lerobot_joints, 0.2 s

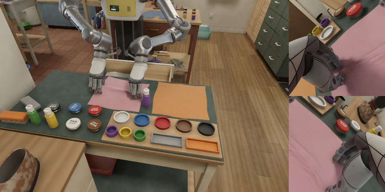R joints 88 15 -91 46 -116 56 -118, 789 50 816, 3 -7 -100, 100 -1 3, 59, tips 11 5 133, 25 80 135, 7 81 135, -11 79 132. L joints 54 41 -54 83 37 -63 45, 802 236 815, 5 6 -100, -99 11 -4, 18, tips 17 -38 131, 24 -71 134, 7 -75 134, -11 -73 131. Torso joints 650. Base. Camera 1505 383 1376, -77 -12 -63, -15 99 0
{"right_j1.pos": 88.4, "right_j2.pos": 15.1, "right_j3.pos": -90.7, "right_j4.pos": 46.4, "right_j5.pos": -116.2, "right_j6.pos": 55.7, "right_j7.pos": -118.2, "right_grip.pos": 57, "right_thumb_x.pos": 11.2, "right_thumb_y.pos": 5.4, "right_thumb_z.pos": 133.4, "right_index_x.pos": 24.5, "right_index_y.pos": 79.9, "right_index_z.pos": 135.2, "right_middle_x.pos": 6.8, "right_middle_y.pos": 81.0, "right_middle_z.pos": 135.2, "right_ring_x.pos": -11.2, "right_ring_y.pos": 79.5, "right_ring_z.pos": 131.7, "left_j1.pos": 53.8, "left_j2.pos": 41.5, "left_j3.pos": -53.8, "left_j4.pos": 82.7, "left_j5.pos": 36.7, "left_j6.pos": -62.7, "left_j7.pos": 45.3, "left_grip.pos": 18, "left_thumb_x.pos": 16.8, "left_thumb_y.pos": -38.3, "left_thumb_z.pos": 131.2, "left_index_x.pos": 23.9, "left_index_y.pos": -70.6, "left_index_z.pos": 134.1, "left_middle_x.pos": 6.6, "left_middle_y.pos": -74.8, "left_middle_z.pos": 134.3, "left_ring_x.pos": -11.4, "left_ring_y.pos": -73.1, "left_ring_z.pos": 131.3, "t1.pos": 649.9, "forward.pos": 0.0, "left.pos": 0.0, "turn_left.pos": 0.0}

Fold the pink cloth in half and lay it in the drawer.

{"right_j1.pos": 88.1, "right_j2.pos": 14.7, "right_j3.pos": -90.8, "right_j4.pos": 45.3, "right_j5.pos": -116.6, "right_j6.pos": 54.9, "right_j7.pos": -118.5, "right_grip.pos": 40, "right_thumb_x.pos": 11.6, "right_thumb_y.pos": 9.9, "right_thumb_z.pos": 133.6, "right_index_x.pos": 24.5, "right_index_y.pos": 75.4, "right_index_z.pos": 135.2, "right_middle_x.pos": 6.8, "right_middle_y.pos": 75.9, "right_middle_z.pos": 135.3, "right_ring_x.pos": -11.2, "right_ring_y.pos": 75.4, "right_ring_z.pos": 131.7, "left_j1.pos": 54.1, "left_j2.pos": 41.0, "left_j3.pos": -53.9, "left_j4.pos": 81.6, "left_j5.pos": 36.9, "left_j6.pos": -62.2, "left_j7.pos": 44.8, "left_grip.pos": 21, "left_thumb_x.pos": 15.2, "left_thumb_y.pos": -35.8, "left_thumb_z.pos": 132.0, "left_index_x.pos": 23.9, "left_index_y.pos": -70.9, "left_index_z.pos": 134.3, "left_middle_x.pos": 6.6, "left_middle_y.pos": -73.2, "left_middle_z.pos": 134.4, "left_ring_x.pos": -11.4, "left_ring_y.pos": -69.8, "left_ring_z.pos": 131.3, "t1.pos": 649.6, "forward.pos": 0.1, "left.pos": 0.1, "turn_left.pos": 0.0}
